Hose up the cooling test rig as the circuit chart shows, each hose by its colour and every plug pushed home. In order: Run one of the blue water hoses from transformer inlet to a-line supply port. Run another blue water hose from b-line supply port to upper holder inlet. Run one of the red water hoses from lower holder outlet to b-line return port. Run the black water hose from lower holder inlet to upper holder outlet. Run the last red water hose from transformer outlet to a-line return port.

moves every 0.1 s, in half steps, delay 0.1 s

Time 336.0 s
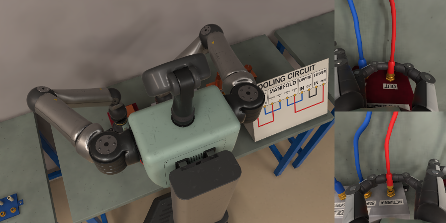C557 R481833445499600501407500463008t500484628i523589640m500510630r477588640e532719477 L432833429500600501407500463008t500516628i523402633m500490629r477402633e376719404

R500498504
R500498506
R498498506
R497498507
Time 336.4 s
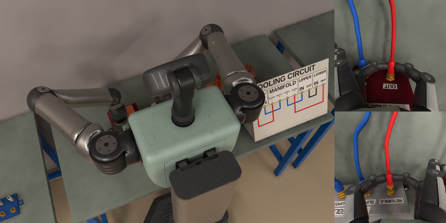C557 R480833446499600501407500463008t500484628i523589640m500510630r477588640e532719477 L432833429500600501407500463008t500516628i523402633m500490629r477402633e376719404

R497498507
R497498507
R496498509
R495498513
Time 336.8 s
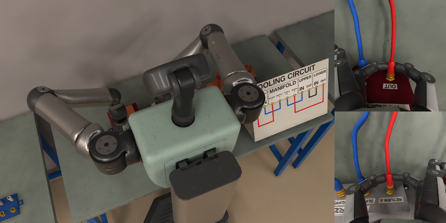C557 R480833447500600501407500463008t500484628i523589640m500510630r477588640e532719477 L432833429500600501407500463008t500516628i523402633m500490629r477402633e376719404

R494498515
R494498515 L504500495500500500500
R493498517
R494498515
